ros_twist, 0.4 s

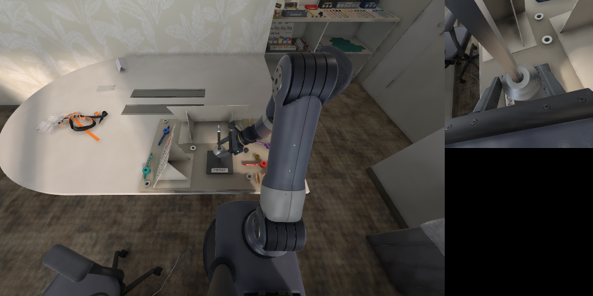R 422 165 156, -1 77 -64, 100 1 0, 62. Base. Head 0 56. Camera 12 154 778, 56 0 -83, 0 -100 0

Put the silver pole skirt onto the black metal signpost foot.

twist: {linear: {x: 0.000, y: 0.000, z: -0.024}, angular: {x: 0.00, y: 0.00, z: 0.00}}
gripper: {position: 0.052}
cmd_vel: {linear: {x: 0.000, y: 0.000}, angular: {z: 0.000}}
head: {pan: 0.00, tilt: 0.00}
